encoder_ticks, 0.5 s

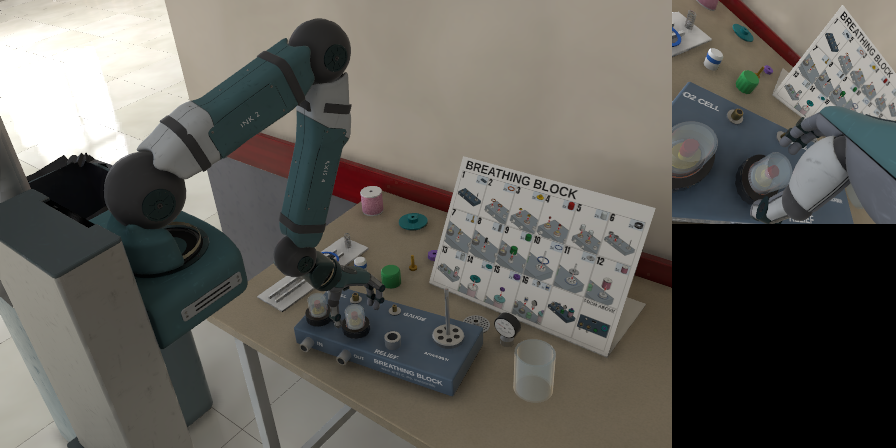R joints 14 64 139 -61 -2, 386 -68 103, 1 -2 -100, 97 -22 1, 71, tips 15 4 124, 21 90 125, 4 90 125. Torso joints 871. Base. Camera -354 -816 996, 58 61 -54, 66 -74 -12
2210,2773,3633,1356,2028,71,15,4,124,21,90,125,4,90,125,871,0,0,2048

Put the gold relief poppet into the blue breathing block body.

2155,2668,3585,1494,1902,80,15,-1,124,21,95,125,4,95,125,871,0,0,2048
